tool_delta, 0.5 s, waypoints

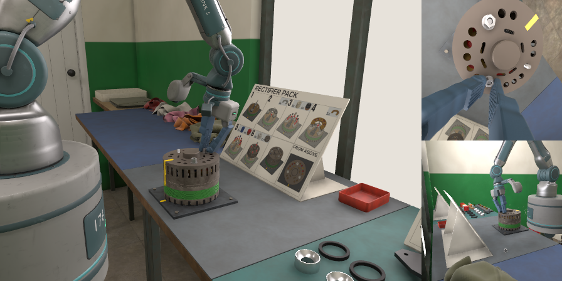R -14 269 882, -21 97 15, -79 -26 56, 12. Camera 399, 0 27 96, 100 0 0

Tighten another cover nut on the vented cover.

R500499500499492532496
